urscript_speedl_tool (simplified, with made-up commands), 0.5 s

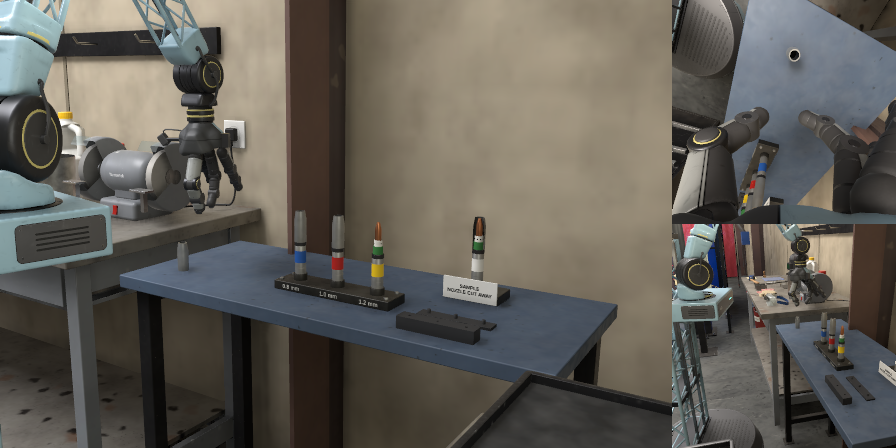R -293 277 1577, 2 100 2, 24 -2 97, 38, tips 0 -32 176, 30 124 157, 0 30 178, -30 125 157. Camera 449, 0 20 98, 100 0 0

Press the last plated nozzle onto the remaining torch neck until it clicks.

speedl(in_tool([0.112, 0.026, 0.094, 0.00, 0.00, -0.09]), a=5)
rq_move(192)
set_thumb([0.000, 0.000, 0.000])
set_index([0.000, 0.000, 0.000])
set_middle([0.000, 0.000, 0.000])
set_ring([0.000, 0.000, 0.000])
